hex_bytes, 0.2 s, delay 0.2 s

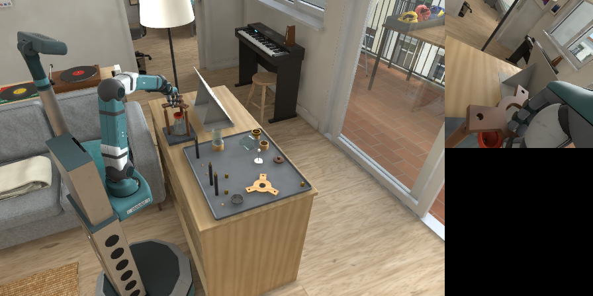R -303 861 1515, 4 100 8, 33 -9 94, 10, tips 15 31 124, 22 55 125, 4 57 126. Base. Camera 1094, -2 62 79, 100 4 0

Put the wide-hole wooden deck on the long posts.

802801810800800800FFF80F80180A800800800800800800800800800
